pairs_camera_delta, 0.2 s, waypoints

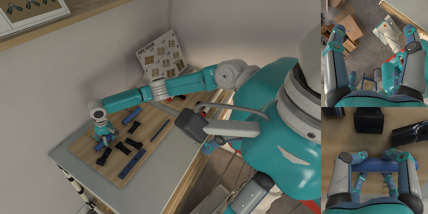R -271 161 966, 0 71 70, -98 13 -14, 41, tips 0 -26 124, 28 0 123, 0 28 123, -28 0 124. L 112 96 223, 0 71 70, -64 -54 55, 126, tips 0 73 123, 73 0 123, 0 -73 123, -73 0 123. Base. Camera 1616, 0 -72 -70

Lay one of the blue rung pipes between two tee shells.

R: position x=+0 y=+0 z=+0 grip=-3 thumb thumb_x=+0 thumb_y=+0 thumb_z=-1 index index_x=-1 index_y=+0 index_z=+0 middle middle_x=+0 middle_y=-3 middle_z=+0 ring ring_x=+0 ring_y=+0 ring_z=+0 | L: position x=+0 y=+0 z=+0 | base forward=+0 left=+0 turn_left=+0.0
